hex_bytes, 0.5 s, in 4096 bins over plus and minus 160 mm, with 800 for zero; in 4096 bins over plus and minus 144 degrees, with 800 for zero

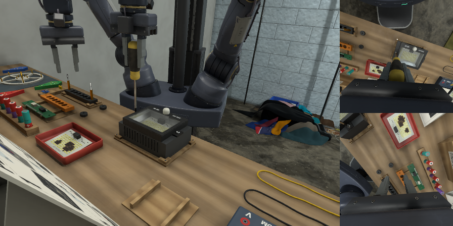R -306 191 689, 0 100 0, -89 0 -46, 39. L -88 144 607, 0 100 0, 90 0 -43, 29. Base. Camera 1163, 2 43 90, 100 -5 0

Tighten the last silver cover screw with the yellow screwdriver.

800800800800800800A4D8258008078018044A1FFC800800800
